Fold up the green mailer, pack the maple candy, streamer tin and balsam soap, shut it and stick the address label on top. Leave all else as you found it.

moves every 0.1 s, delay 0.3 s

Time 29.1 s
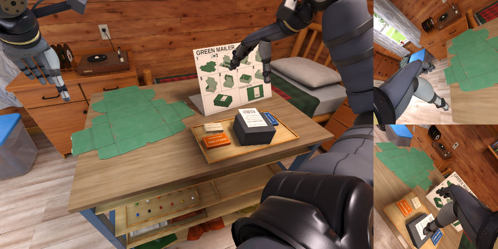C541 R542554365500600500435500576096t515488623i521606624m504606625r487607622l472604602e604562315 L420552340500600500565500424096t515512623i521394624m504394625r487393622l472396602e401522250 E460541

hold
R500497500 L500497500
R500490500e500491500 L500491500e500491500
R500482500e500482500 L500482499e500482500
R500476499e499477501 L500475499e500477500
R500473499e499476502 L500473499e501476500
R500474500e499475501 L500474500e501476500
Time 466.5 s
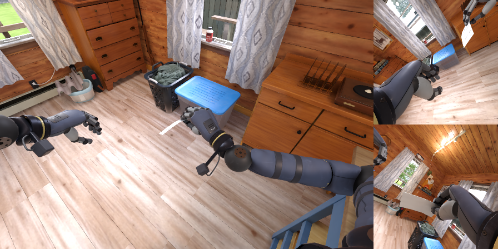C546 R496604352448553567467415542000t515543623i520553625m504553625r488550622l473552610e606596289 L423604334512597523456526414020t515471624i521436626m504436626r488435622l473433609e362547229 E488546

B562495427
B559495432
B555495436
B551496440
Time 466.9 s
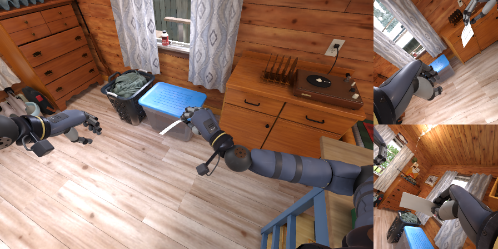C546 R496604352448553567467415542000t515543623i520553625m504553625r488550622l473552610e606596288 L423604334512597523456526414020t515471624i521436626m504436626r488435622l473433609e362546230 E488546

B546497448
B541497454
L500499498 B536497460
R500499498 B531498468
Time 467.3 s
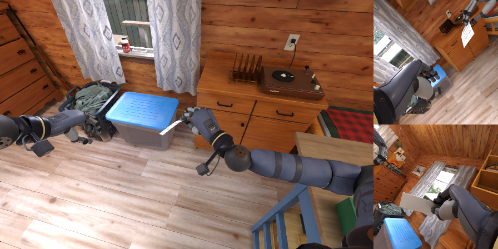C546 R496604352448553567467415542000t515543623i520553625m504553625r488550622l473552610e606596288 L422604334512597523456526414020t515471624i521436626m504436626r488435622l473433609e361546232 E488546

L500499498 B525498477
R499499499 B519499483
R498498498 L498499497 B513499489
B506499495
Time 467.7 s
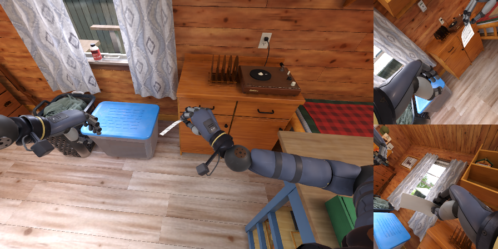C546 R495604352448553567468415542000t515543623i520553625m504553625r488550622l473552610e606596288 L422604334512597523456525414020t515471624i521436626m504436626r488435622l473433609e361546235 E487546

B501499497
B500499493
L501499499 B500499484
R501501501 B500499476
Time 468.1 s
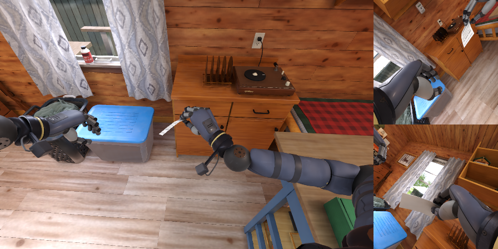C546 R495604352448553567467415542000t515543623i520553625m504553625r488550622l473552610e607596289 L422604333512597523456526414020t515471624i521436626m504436626r488435622l473433609e361547237 E488546

R502501502 B500499469
L502500501 B501499463
B501499457
B501499452
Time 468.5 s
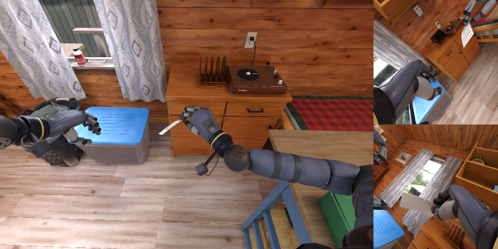C546 R495604352448553567467415542000t515543623i520553625m504553625r488550622l473552610e606596291 L422604333512597523456526414020t515471624i521436626m504436626r488435622l473433609e361547236 E488546

R501500500 B501499446
B501499440
B501499435
B501499431
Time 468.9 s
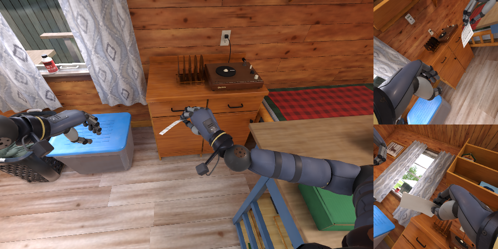C546 R495604352448553567467415542000t515543623i520553625m504553625r488550622l473552610e605596292 L422604334512597523456526414020t515471624i521436626m504436626r488435622l473433609e361547235 E488546

B501499426
L501500500 B501499423
R501500500 B501499420
B501499417
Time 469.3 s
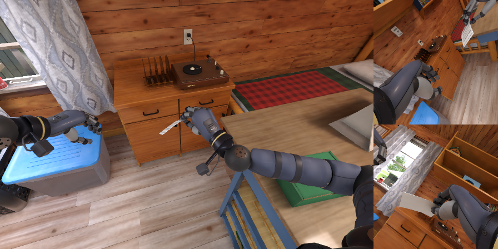C546 R496604352448553567467415542000t515543623i520553625m504553625r488550622l473552610e605596292 L422604334512597523456526414020t515471624i521436626m504436626r488435622l473433609e361547234 E488546

B501499415
B501499414
B501498414
L500499500 B501498414
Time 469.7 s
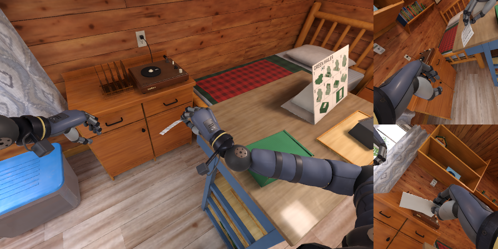C546 R496604352448553567467415542000t515543623i520553625m504553625r488550622l473552610e607596289 L423604334512597523456526414020t515471624i521436626m504436626r488435622l473433609e361547238 E488546

B501498415
B501498417
B501498419
B501498421
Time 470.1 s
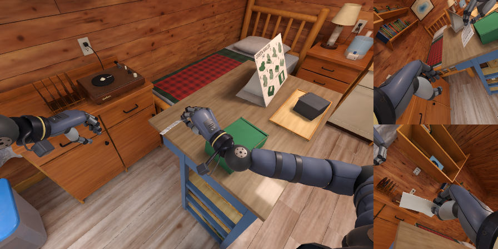C546 R496604352448553567467415542000t515543623i520553625m504553625r488550622l473552610e605596292 L422604334512597523456526414020t515471624i521436626m504436626r488435622l473433609e361547233 E488546

B501498424
B501498428
B501498433
B501498438
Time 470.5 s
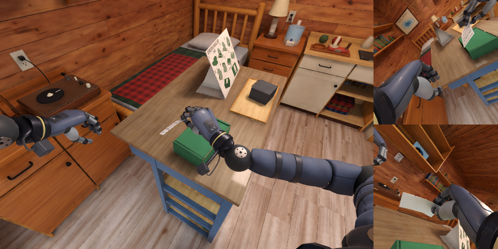C546 R496604352448553567467415542000t515543623i520553625m504553625r488550622l473552610e605596292 L422604334512597523456526414020t515471624i521436626m504436626r488435622l473433609e361547234 E488546

R499500499 L499500499 B500498443
B500498449
B499498454
B499498460
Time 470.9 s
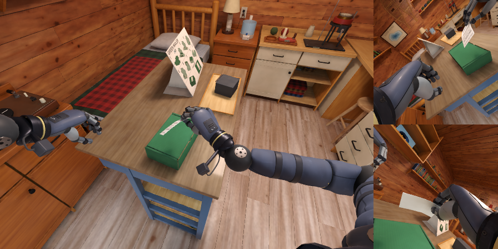C546 R496604352448553567468415542000t515543623i520553625m504553625r488550622l473552610e605596291 L422604334512597523456526414020t515471624i521436626m504436626r488435622l473433609e361547235 E487546

B499498467
R499500500 B499498474
L499500499 B499498482
B499498489
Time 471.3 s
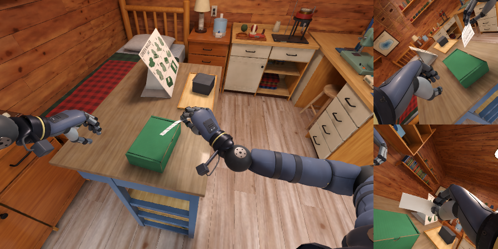C546 R496604352448553567468415542000t515543623i520553625m504553625r488550622l473552610e606596291 L422604334512597523456526414020t515471624i521436626m504436626r488435622l473433609e361547236 E487546

R499499499
hold
hold
R500500500
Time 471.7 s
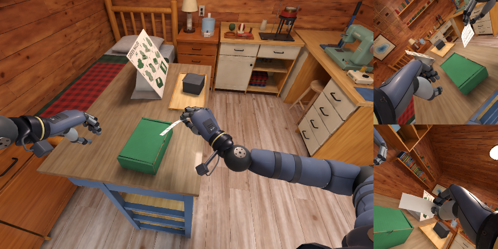C546 R495604352448553567468415542000t515543623i520553625m504553625r488550622l473552610e606596289 L422604333512597523456526414020t515471624i521436626m504436626r488435622l473433609e361547237 E487546

L500500500
hold
hold
R489505503501507501500 L504506515499507502500t500498500i500502499m500501499r500504500l500504500 B500500500
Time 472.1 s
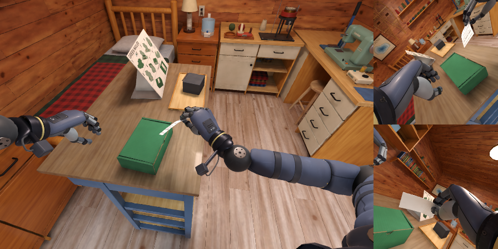C546 R495604352448553567467415542000t515543623i520553625m504553625r488550622l473552610e606596289 L422604334512597523456526414020t515471624i521436626m504436626r488435622l473433609e361547237 E488546

R479511506502514502500 L508512530498515505500t500493499i500505499m500503499
R473515509501518503500 L509515540497518506500t500497500i500504500m500503500
R474515510501518503500 L509515540497518506500t500494498i500503499m500502499
R474513507502518502500 L510514537498518506500t501486495i499507497m500504498
R474512505502518502500 L511513535498518506500t500499500i500501500m500501500
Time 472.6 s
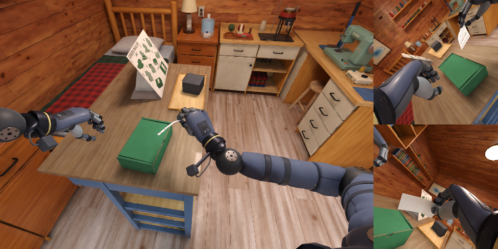C546 R491606354454551573473414544000t515543623i520553625m504553625r488550622l473552610e599602292 L424606340511597520446523419016t515468624i521438625m504437625r488438622l473436609e363546246 E487546

R474512506502518503500 L510513536498519506500t500496499i500503500m500501500
R474513508502518503500 L510514538498519505500t501493498i500505499m500502500
R474513509502517503500 L510515538498518505500t500506502i500497501m500499501e541517544
R475513508502517503500 L510515536499517506500t499509503e547513544
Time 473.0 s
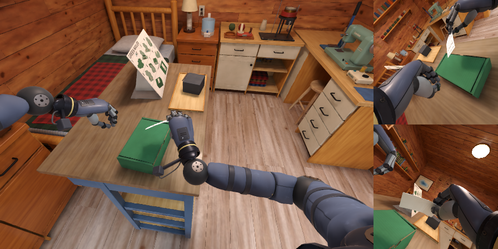C546 R481611357473548583489413547000t515543623i520553625m504553625r488550622l473552610e577617292 L428612355507599513425514435001t516458621i521444623m504441624r488439622l473437609e372552265 E488546

R479510506501514502500 L508511530499514505500e547510537
R484507504501511501500 L506508523499511504500
R487505504501509501500 L504507520500509504500
R488505503501508501500 L504506517500508503500
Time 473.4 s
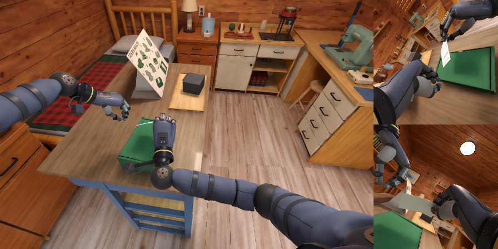C546 R471617361493545589505411545000t515543623i520553625m504553625r488550622l473552610e553623290 L432619371502600509410506458007t515463623i521442625m504440625r488439622l473437609e390559283 E488546

R493503502 L502504509
L500501503500501501500
hold
hold
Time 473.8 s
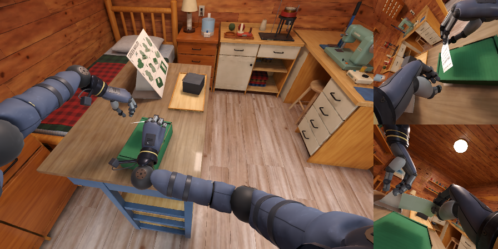C546 R465619363505544590513410543000t515543623i520553625m504553625r488550622l473552610e538623289 L434622380499600507404501472012t515466624i521440625m504440625r488439622l473437609e409563295 E488546

hold
hold
Rt501510496i500492496m500494497 L499500501
hold
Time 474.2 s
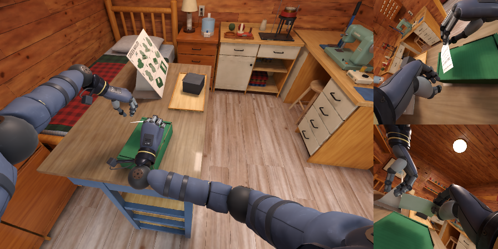C546 R464620363506544590513410543000t515543623i520553625m504553625r488550622l473552610e537623289 L434622380499600507404501473012t515466624i521440625m504440625r488439622l473437609e412563296 E488546

hold
hold
R500513499
R500525497499501501500
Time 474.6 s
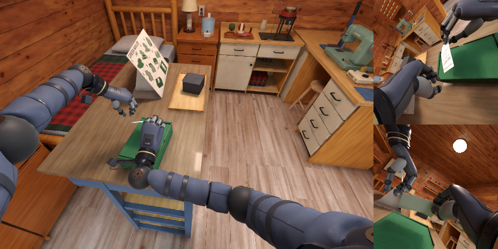C546 R464620363506544590513410543000t515543623i521554624m504553625r488550622l473552610e537623288 L434622380498600507404500472012t515466624i521440625m504440625r488439622l473437609e412563296 E488546

R499524494498501500500e497502494
R499515492497500500500
R500512491496500500500
R500514492496500501500
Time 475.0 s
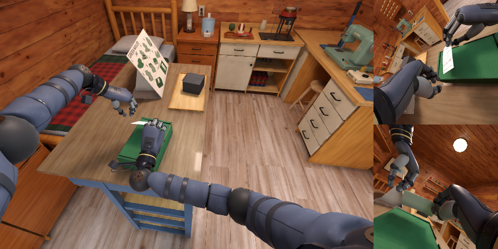C546 R464625362506544589514411543000t515543623i521554624m504553625r488550622l473552610e536623287 L434622380498600507404500472012t515466624i521440625m504440625r488439622l473437609e412563296 E488546

R499513493497500501500
R500512495
R500508497
hold
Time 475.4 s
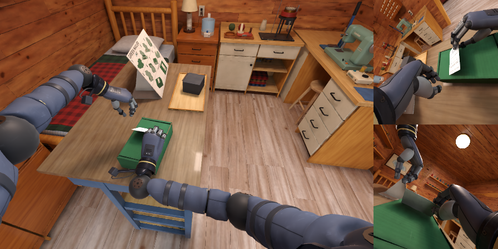C546 R464632359506549587514413547000t515543623i521554624m504553625r488550622l473552610e536625284 L434622380498600507404500472012t515466624i521440625m504440625r488439622l473437609e412563296 E488546

L500499500
hold
hold
L500500500
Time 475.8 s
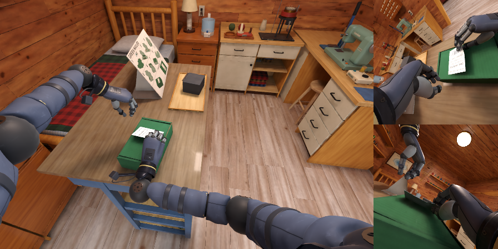C546 R464635358506550587514414548000t515543623i521554624m504553625r488550622l473552610e536626283 L434622380498600507404500472012t515466624i521440625m504440625r488439622l473437609e413563296 E488546

R500499500
hold
hold
hold
L518506494
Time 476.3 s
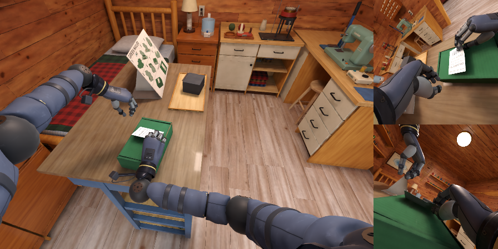C546 R464635358506550587514414548000t515543623i521554624m504553625r488550622l473552610e536626283 L434622380498600507404500472012t515466624i521440625m504440625r488439622l473437609e413563297 E488546

L537511489
L545514485
L543514486e495501499
L536519488
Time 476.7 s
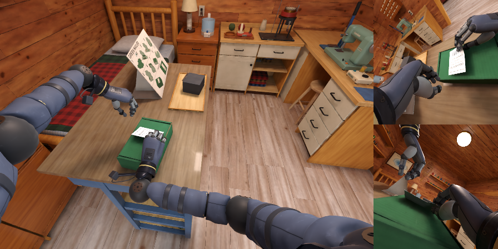C546 R464635358506550587514414548000t515543623i521554624m504553625r488550622l473552610e536626283 L434622380498600507404500472012t515466624i521440625m504440625r488439622l473437609e411564296 E488546

L527522492
L515521495
L505516498
L500513500
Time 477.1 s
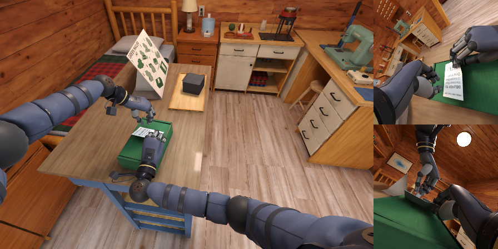C546 R464635358506550587514414548000t515543623i521554624m504553625r488550622l473552610e536626283 L454630374498600507404500472012t515466624i521440625m504440625r488439622l473437609e408565294 E488546

L500512500
hold
Ri500493497 L499509499
L499509500
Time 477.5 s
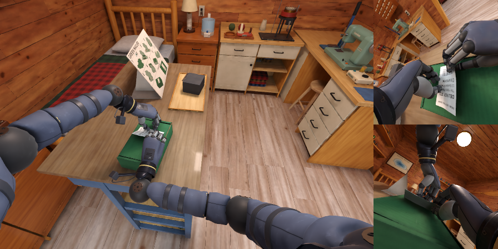C546 R464635358506550587514414549000t515542623i521554624m504553625r488550622l473552610e536626283 L458637373499600507404501472011t515466624i521440625m504440625r488439622l473437609e410569294 E488546

Ri499493498 Lt500501501i500498501
R500499500t500508497i499495498m500496498
R500498500499500500500t500503499i500498499m500499499 Lt499501501
R500498500498500500500t500499500i501501500m500501500r500501500l500501500 Lt499502501
